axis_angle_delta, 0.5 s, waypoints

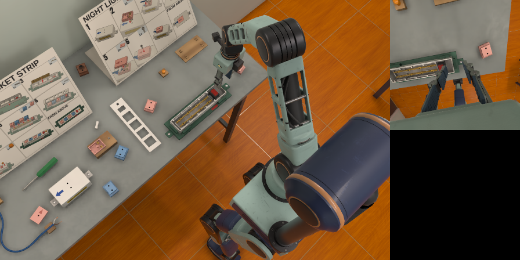R 439 -163 82, 0 0 -100, 7 -100 0, 46. Base. Camera 26 489 1467, 23 -29 -93, -69 -72 6

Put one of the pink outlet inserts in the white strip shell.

position: 1.9 -10.5 -0.7; rotation: -0.01 0.03 1.00 9.6
base: 0.0 0.0 0.0
